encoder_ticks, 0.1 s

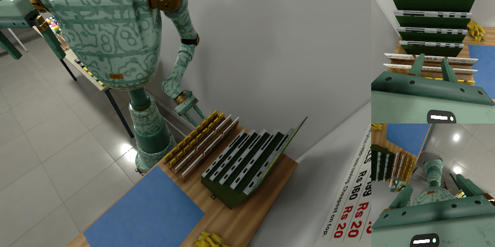R joints 122 25 -93 106 -96 112 -136, 342 -65 715, 0 0 -100, 0 -100 0, 110. L joints -36 15 -13 117 -29 -81 98, 229 364 275, 49 64 -59, 69 -70 -19, 43. Torso joints 712. Base. Camera 728 337 959, -57 -4 -82, -3 100 -3
3435,2327,988,3254,956,3324,505,110,1636,2218,1899,3383,1722,1131,3158,43,712,0,0,2048

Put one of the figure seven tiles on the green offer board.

3436,2327,988,3254,956,3324,506,110,1605,2207,1895,3349,1755,1183,3193,43,711,0,0,2048
